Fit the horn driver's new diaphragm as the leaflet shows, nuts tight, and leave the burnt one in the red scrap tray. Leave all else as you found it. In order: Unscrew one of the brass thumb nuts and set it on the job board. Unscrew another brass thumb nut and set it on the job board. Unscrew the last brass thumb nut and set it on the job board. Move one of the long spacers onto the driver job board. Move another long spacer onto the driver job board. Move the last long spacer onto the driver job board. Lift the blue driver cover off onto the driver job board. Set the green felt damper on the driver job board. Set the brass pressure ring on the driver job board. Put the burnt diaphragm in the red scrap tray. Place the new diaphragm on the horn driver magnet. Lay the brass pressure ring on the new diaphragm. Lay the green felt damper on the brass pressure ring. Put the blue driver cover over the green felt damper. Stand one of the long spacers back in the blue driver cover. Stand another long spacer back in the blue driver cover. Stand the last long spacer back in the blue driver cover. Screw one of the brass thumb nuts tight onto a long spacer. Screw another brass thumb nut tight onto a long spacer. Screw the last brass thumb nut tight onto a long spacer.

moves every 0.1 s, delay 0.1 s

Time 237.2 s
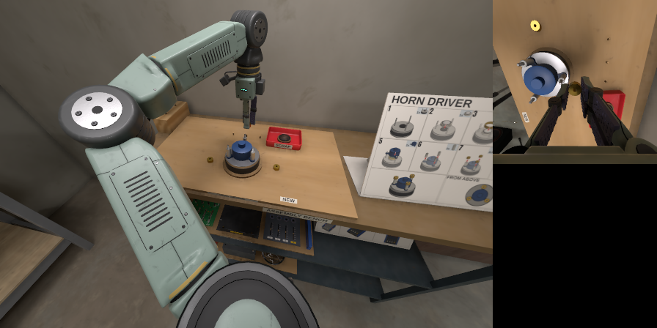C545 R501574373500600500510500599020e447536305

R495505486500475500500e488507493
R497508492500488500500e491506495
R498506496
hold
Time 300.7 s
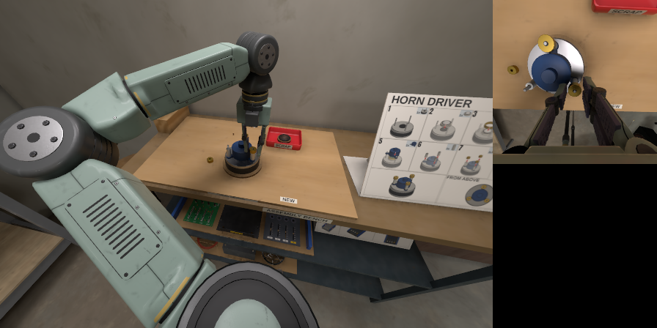C545 R506581350500600500600500502028e437538295

R500500500500447500500e500502501
R500500500500446500500e501500500
R500500500500446500500e500501501
R500500500500446500500e501498500
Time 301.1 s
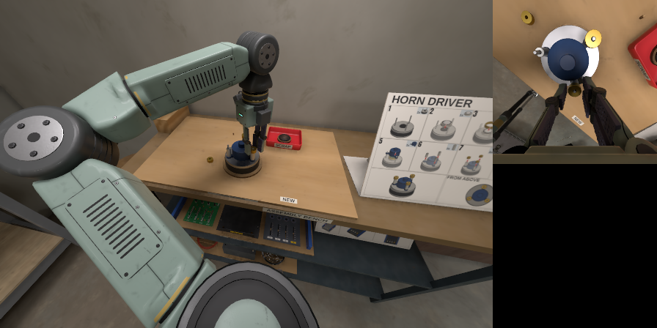C545 R506580350500600500567500575028e437539295

R500500500500448500500e500500501
R500500500500456500500e500500500
R500500500500467500500
R500500500500482500500
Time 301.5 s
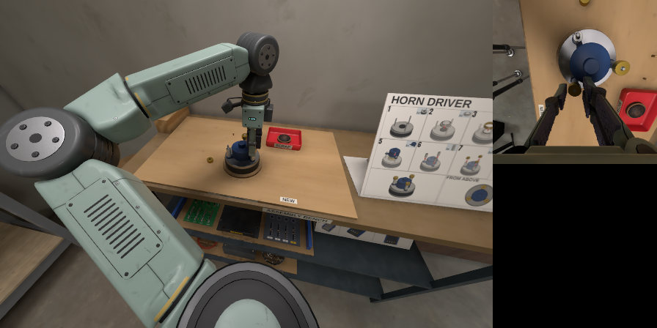C545 R506581350500600500502500600028e437537294

hold
hold
R500500500500500500484
hold
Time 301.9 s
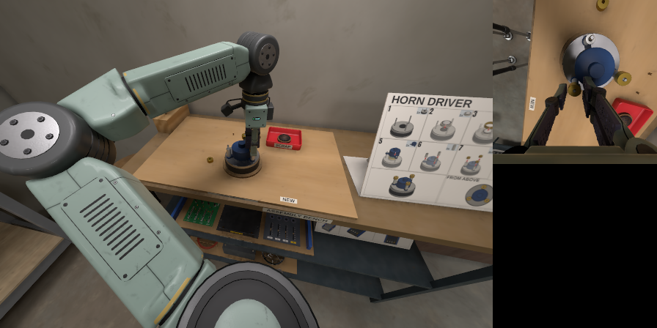C545 R506581350500600500492500600027e437537294

hold
hold
hold
hold
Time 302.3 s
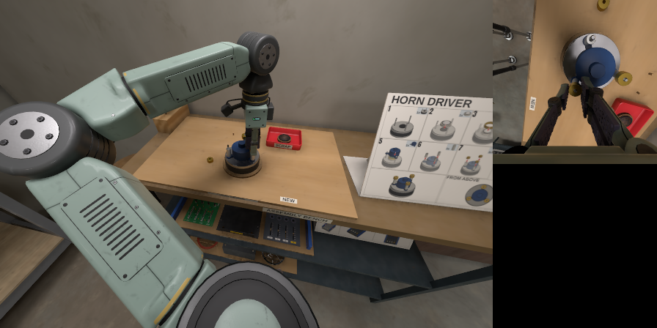C545 R506581349500600500492500600021e437537294

hold
hold
hold
hold
R499500501500513500500
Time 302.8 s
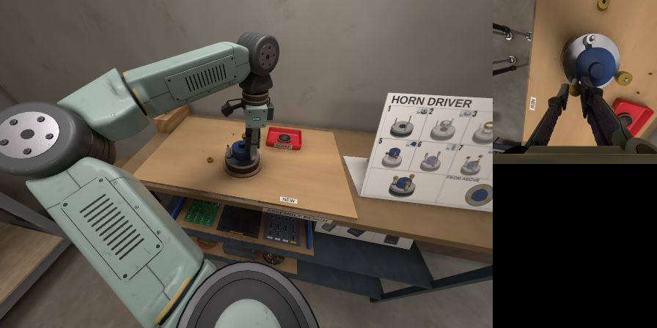C545 R506581349500600500492500600020e437537294

R499500501500527500500
R500500501500540500500
R500500501500549500500
R500500501500553500500
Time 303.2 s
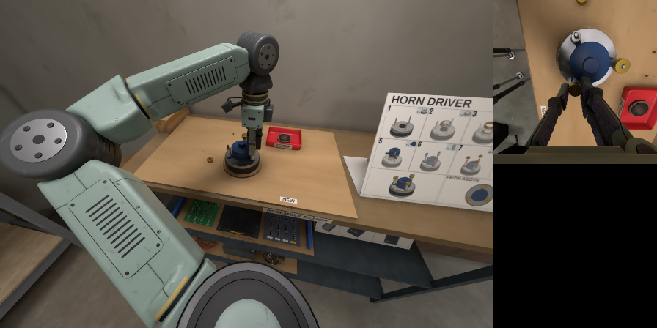C545 R506581349500600500536500593020e436543298

R500500501500555500500e499514508
R500500501500554500500e500506504
R500500501500555500500e500501501
R501500501500556500500e501497499
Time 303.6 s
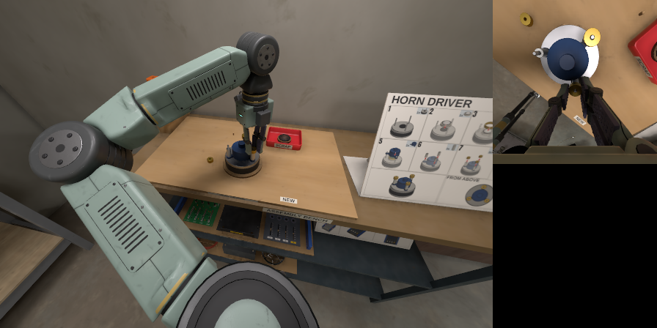C545 R506581350500600500593500538020e436547300

R501500501500554500500e501501501
R501500501500554500500e500502501
R501500501500554500500e500503502
R501500501500554500500e500498499
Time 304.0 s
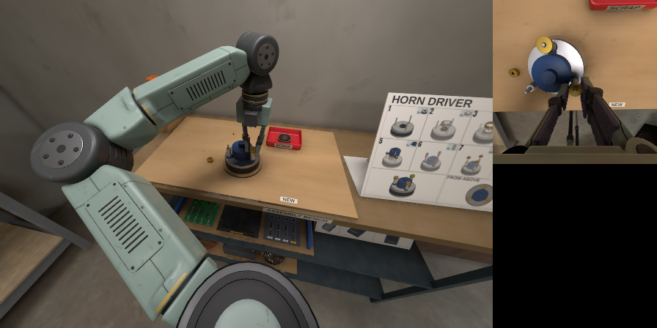C545 R506581350500600500591500458020e436547300

R501500501500554500500e500499500
R501500501500554500500e500500500
R501500500500554500500e500498499
R501500500500555500500e500500500
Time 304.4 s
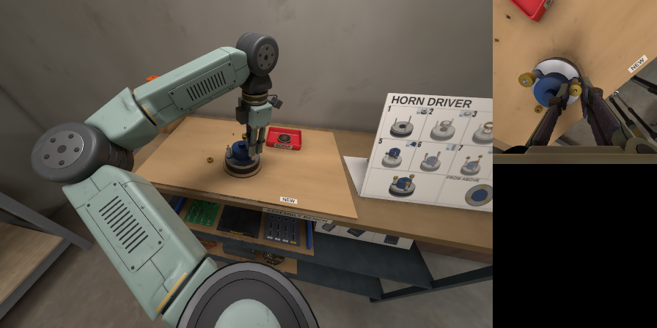C545 R506581350500600500532500405020e436547300

R501500500500555500500e500502501
R501501500500555500500e500504502
R500501500500553500500e500499499
R500501500500553500500e500499499
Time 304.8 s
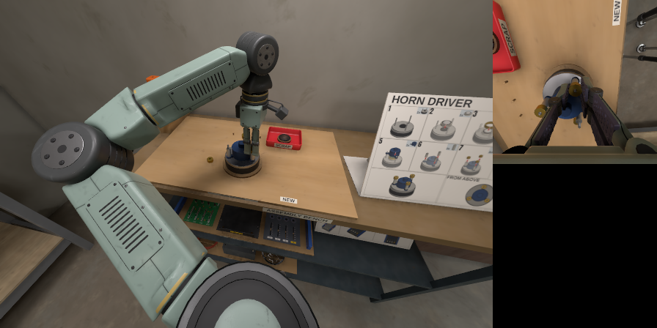C545 R506581350500600500452500413020e436547300

R500501500500553500500e500499500
R500501500500554500500e500503502
R500501501500554500500e501502502
R500501501500555500500e501499500
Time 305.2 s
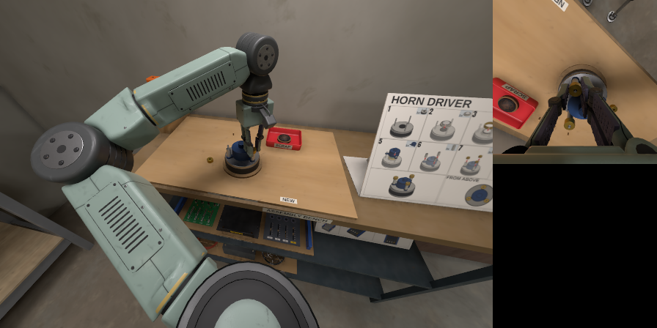C545 R506581350500600500403500475020e436548300

R499501501500552500500e500500500
R499501501500543500500
R499501501500533500515
R499501501500518500507
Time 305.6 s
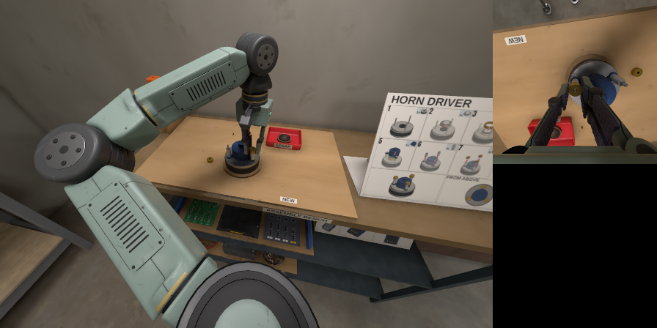C545 R506581350500600500408500539020e436549301

hold
hold
R500499500500498500500
R500500500500487500500
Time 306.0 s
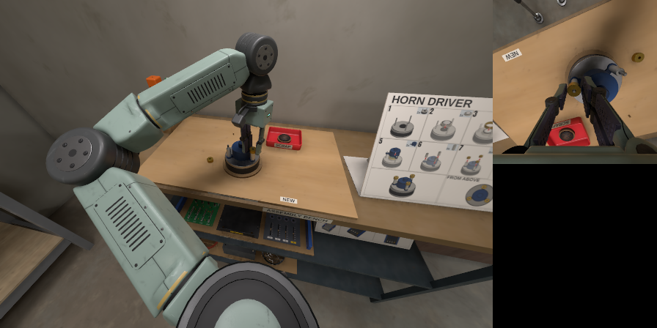C545 R506581350500600500415500553027e436551302

R500500500500475500500
R500500500500462500500e500481489
R500499500500451500500
R500499500500446500500
